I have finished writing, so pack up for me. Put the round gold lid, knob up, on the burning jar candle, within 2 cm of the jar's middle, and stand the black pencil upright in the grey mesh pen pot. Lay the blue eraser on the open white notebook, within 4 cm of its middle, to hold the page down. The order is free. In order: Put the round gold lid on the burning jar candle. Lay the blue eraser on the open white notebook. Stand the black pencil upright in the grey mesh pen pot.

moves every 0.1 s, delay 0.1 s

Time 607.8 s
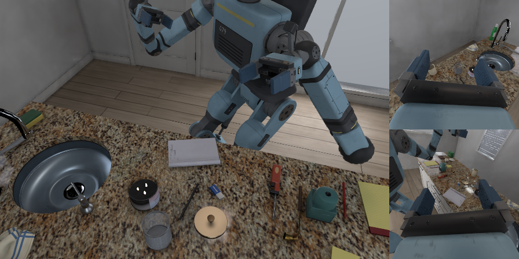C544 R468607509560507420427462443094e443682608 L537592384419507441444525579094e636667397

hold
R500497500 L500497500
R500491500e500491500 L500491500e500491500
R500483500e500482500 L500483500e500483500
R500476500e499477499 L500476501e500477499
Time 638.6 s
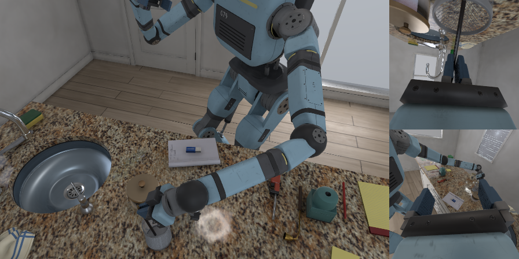C544 R468589509560507420427462443094e443665608 L465672342426566514481500402008e585645385

L500509500
L500505500
hold
hold
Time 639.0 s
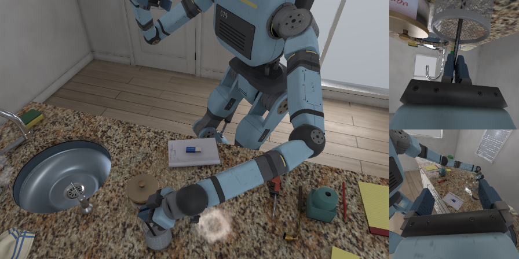C544 R468589509560507420427462443094e443665608 L465675342426566514481500402008e585647386

hold
L500500500500500500526
hold
hold
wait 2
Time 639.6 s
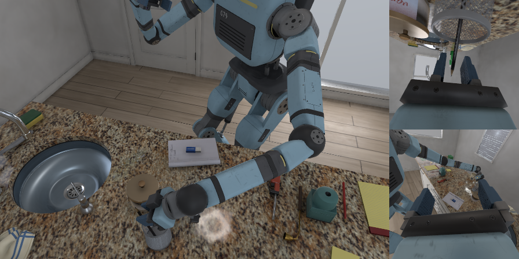C544 R468589509560507420427462443094e443665608 L465675342426566514481500402034e585647386

hold
L501497500
L503491499
L507481498
L512470497
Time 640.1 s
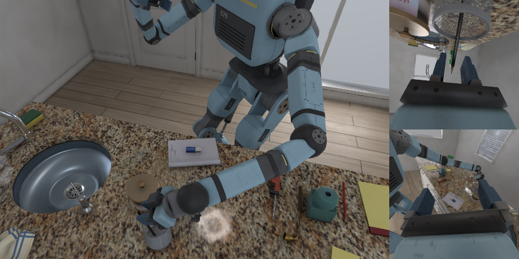C544 R468590508560507420427462443094e443665608 L465673342426566514481500402034e586646386

L516460497
L518455497
L517455497
L515458497
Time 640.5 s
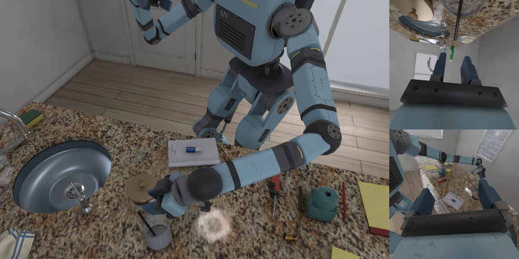C544 R468589509560507420427462443094e443665608 L473655340426566514481500402034e593639383

L512466497
L508478498
L504489499
hold
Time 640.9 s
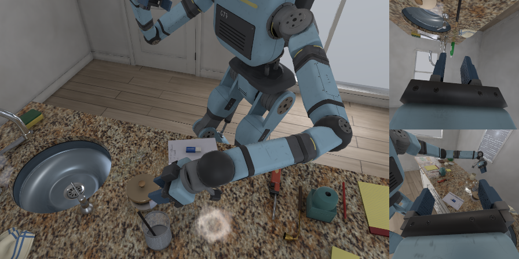C544 R468589509560507420427462443094e443665608 L477642339426566514481500402034e597633380

L500500500
L500500500
hold
hold
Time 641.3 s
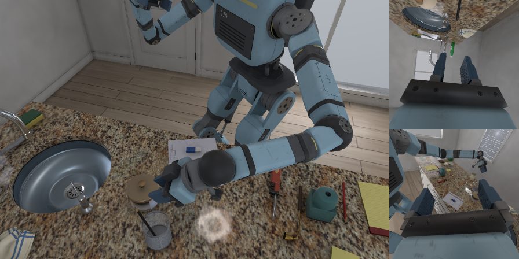C544 R468589509560507420427462443094e443665608 L477641339426566514481500402034e597633380

hold
hold
hold
hold
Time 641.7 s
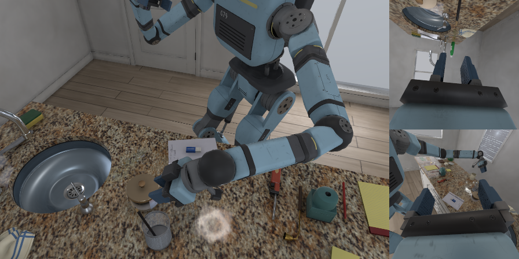C544 R468589509560507420427462443094e443665608 L477641339426566514481500402034e597633380

done
